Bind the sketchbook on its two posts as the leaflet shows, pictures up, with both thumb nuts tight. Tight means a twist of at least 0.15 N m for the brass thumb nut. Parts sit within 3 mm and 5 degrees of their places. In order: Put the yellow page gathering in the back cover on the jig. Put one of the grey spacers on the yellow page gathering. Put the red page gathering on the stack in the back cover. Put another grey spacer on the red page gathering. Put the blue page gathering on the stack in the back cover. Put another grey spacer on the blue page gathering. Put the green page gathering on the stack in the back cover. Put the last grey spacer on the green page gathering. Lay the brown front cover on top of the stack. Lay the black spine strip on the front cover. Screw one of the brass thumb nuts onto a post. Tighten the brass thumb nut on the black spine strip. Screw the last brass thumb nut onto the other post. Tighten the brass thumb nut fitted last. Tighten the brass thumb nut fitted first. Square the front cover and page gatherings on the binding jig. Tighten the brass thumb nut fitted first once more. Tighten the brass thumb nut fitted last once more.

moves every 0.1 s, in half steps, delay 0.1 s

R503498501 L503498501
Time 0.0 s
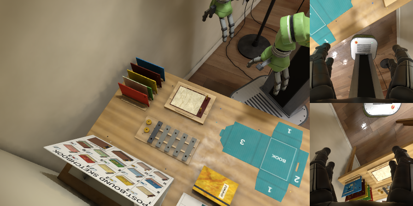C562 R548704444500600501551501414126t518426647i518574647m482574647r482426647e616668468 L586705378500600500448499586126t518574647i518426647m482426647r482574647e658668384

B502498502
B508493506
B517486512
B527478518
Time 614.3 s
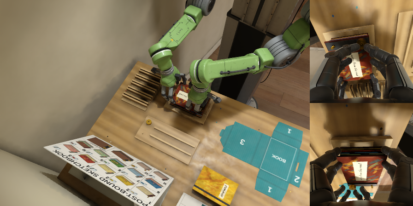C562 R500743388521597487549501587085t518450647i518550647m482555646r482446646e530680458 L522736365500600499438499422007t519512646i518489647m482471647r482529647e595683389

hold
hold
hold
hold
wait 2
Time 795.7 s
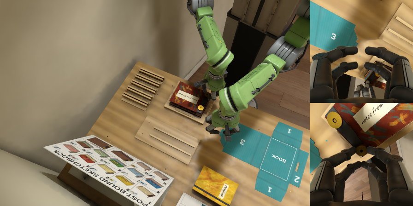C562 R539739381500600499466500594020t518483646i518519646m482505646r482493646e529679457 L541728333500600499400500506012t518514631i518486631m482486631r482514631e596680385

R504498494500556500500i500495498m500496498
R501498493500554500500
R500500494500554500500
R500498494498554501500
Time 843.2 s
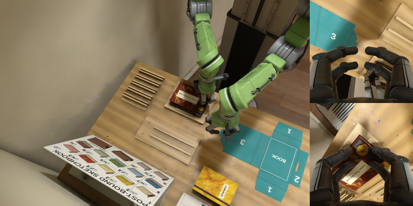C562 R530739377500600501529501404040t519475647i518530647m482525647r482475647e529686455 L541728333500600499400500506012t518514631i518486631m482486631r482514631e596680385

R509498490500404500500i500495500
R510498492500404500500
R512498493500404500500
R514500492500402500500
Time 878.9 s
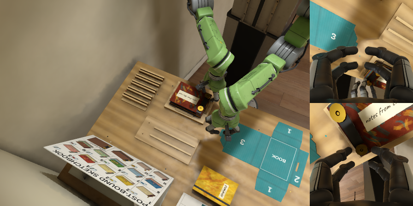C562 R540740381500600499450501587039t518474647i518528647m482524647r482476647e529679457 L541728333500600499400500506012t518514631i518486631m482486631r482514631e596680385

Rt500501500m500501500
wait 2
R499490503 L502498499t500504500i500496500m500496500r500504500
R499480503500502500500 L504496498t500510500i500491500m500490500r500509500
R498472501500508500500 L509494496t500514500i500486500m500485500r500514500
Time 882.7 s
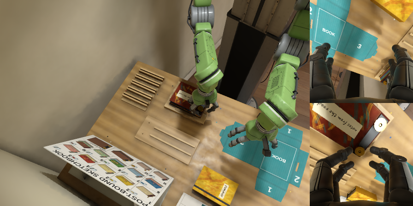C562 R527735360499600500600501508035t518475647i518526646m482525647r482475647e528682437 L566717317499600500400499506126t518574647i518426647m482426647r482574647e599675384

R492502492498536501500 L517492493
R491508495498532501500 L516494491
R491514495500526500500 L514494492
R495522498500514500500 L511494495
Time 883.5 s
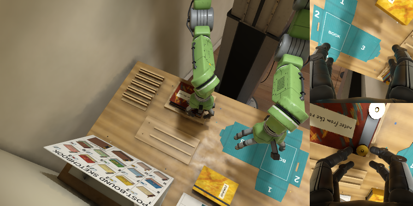C562 R524740357499600500598501480035t518475647i518526646m482525647r482475647e528683435 L571715314499600500400500506126t518574647i518426647m482426647r482574647e599673383

hold
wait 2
R501502502
R500502500
hold
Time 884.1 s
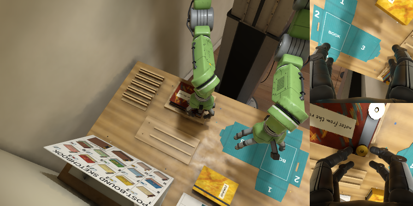C562 R524740357499600500598501480035t518475647i518526646m482525647r482475647e528683435 L571715314500600499400500506126t518574647i518426647m482426647r482574647e599673383

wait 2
Rt500505500i500495500m500495500r500505500
R501500502
Rt500505500i500495500m500495500r500505500
Rt500505500i500495500m500495500r500505500
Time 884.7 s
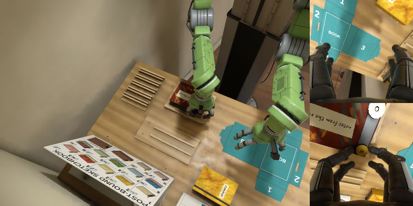C562 R524740357499600500598501480028t518478647i518522647m482522647r482478647e528683435 L571715314500600499400500506126t518574647i518426647m482426647r482574647e599673383

Rt500505500i500495500m500495500r500505500
Rt500505500i500500499m500495500r500505500
Rt500500499i500501500m500495500r500505500
Rt500500499m500495500r500505500
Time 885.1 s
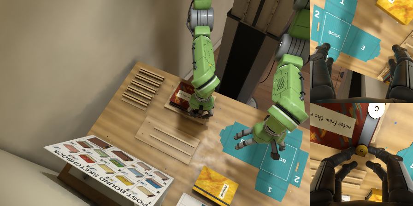C562 R524740357499600500598501480022t518483647i518520647m482517647r482484647e528683435 L571715314500600499400500506126t518574647i518426647m482426647r482574647e599673383

Rm500495500r500505500
Rm500495500r500505500
Rm500495500r500505500
Rm500495500r500506500
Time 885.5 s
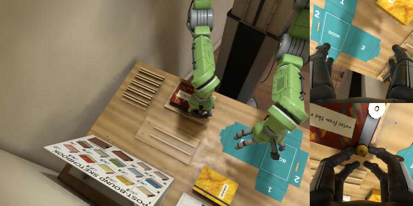C562 R524740357499600500598501480024t518482647i518521647m482511647r482489647e528683435 L570715314500600499400500506126t518574647i518426647m482426647r482574647e599673383

Rm500495500r500505500
Rt500508497i500487496m500490495r500511495
Rt500516493i500475490m500479487r500521487
Rt500523489i500467484m500471480r500529480
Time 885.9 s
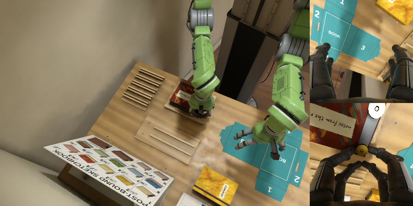C562 R524740357499600500598501480022t518483646i518520647m482507647r482494647e528683435 L571715314500600499400500506126t518574647i518426647m482426647r482574647e599673383

R500498504500504500500i500469484
R500498504500510500500t500519491m500473483
R498502510502516499500i500474487r500527483
R498502512500518500500i500475488
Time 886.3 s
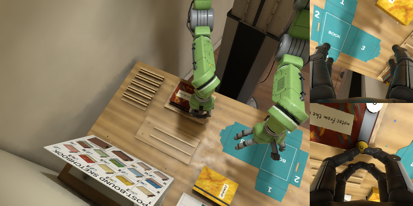C562 R524740356499600500597501477006t518491643i518512644m482503643r482496645e528683435 L571715314500600500400500506126t518574647i518426647m482426647r482574647e599673383

R498502512500514500500
hold
Rt501509496m500473484r500530481
Rr500531480
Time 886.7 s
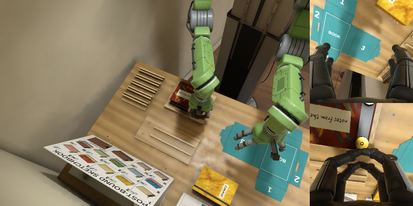C562 R523739355499600499595501469000t518496641i518504641m482502643r482494646e528682434 L570715314500600500400500506126t518574647i518426647m482426647r482574647e599673383

Rt500491506i500508506m500504504r500501501
Rt500496505i500507507m500504504
Ri500506506
Rt500504501i500502504
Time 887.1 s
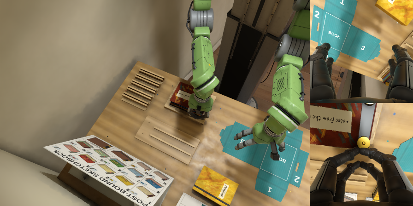C562 R523739355498600499595501468000t518490646i518504643m482504646r482493648e528683434 L570715314500600500400500506126t518574647i518426647m482426647r482574647e600673383

Rt500505500i500497501
Rt500502499i500497500m500497499r500504498
Rt500511495i500485493m500483492r500518492
Rt501519490i500474485m500473484r500528484
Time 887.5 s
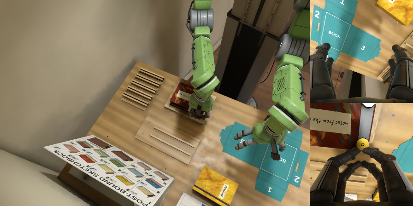C562 R524739355499600499595501468001t518492648i518509648m482507648r482493648e528683434 L571715314499600500400500506126t518574647i518426647m482426647r482574647e600673383

Rt500524486i500467479m500467478r500533478
Ri500468480
R505512522504504498500t500514492m500469479r500531479
R506510519504510498500t502511494m500470480
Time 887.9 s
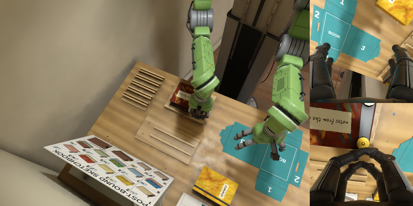C562 R523739355498600499595501468000t517503641i518507646m482503646r482496647e528683434 L570715314500600500400500506126t518574647i518426647m482426647r482574647e599673383

R503508518502514499500m500469480r500533478
R501510519502516499500m500472482r500532478
R501510519502514499500t502509495m500476484
Rm500475484r500536476
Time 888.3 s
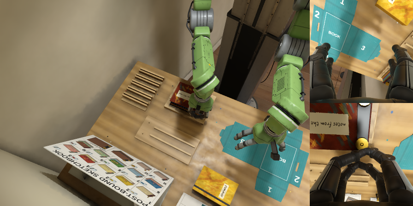C562 R523739356499600499592501460000t517505640i518507646m482498643r482493648e528683435 L571715314500600500400500506126t518574647i518426647m482426647r482574647e600673383

Rm500475485 L500498504
Rm500476486r500534478
Rm500475485r500536477
Rr500540474
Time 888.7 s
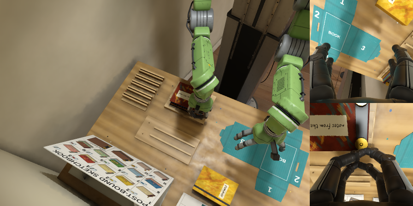C562 R523739356499600500590501457000t517503641i518507646m482497642r482490649e528683434 L571715314500600500400500506126t518574647i518426647m482426647r482574647e600673383

Rr500537477
hold
Rm500477486r500535478
Rm500475485r500537477
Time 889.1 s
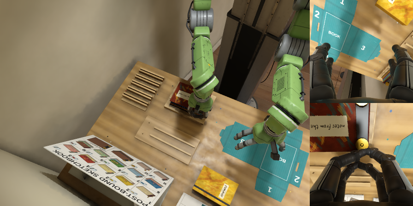C562 R523739356499600499590501457000t517505640i518507646m482498642r482492648e528683435 L571715314500600500400500506126t518574647i518426647m482426647r482574647e600673383

Rm500477486r500535477
R504508516
hold
hold
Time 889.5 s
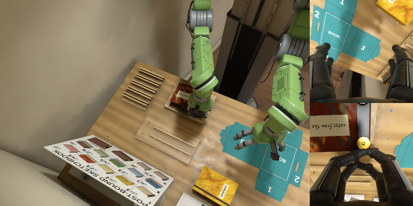C562 R523739356499600500590501457000t518505640i518507646m482497642r482492648e528683434 L570715314500600500400500506126t518574647i518426647m482426647r482574647e599673383

hold
hold
hold
hold
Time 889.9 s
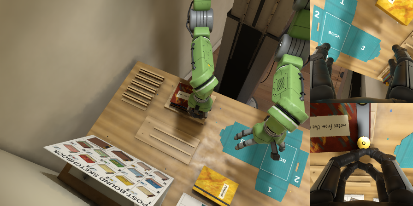C562 R523739356499600500590501457000t518504640i518507646m482497641r482492648e527683434 L571715314500600500400500506126t518574647i518426647m482426647r482574647e600673383

hold
hold
hold
hold
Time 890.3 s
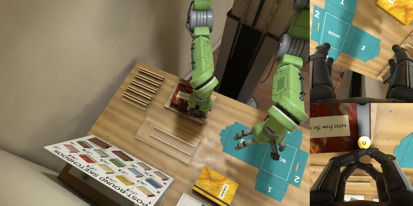C562 R523739356499600500590501457000t518504639i518507646m482497641r482492647e527682434 L571715314500600500400500506126t518574647i518426647m482426647r482574647e600673383

Rt500509497i500469482m500476485r500540475
Rm500477485r500537476
hold
hold
